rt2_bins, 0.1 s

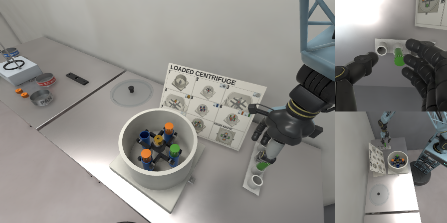R 300 -632 195, 0 1 -100, 73 -68 0, 46, tips 0 -36 176, 30 34 178, 0 34 178, -30 33 178. Camera 111 -277 640, 66 -13 -74, -18 -98 1

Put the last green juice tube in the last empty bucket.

0 125 118 122 129 129 116 178 128 128 128 128 128 128 128 128 128 128 128 128
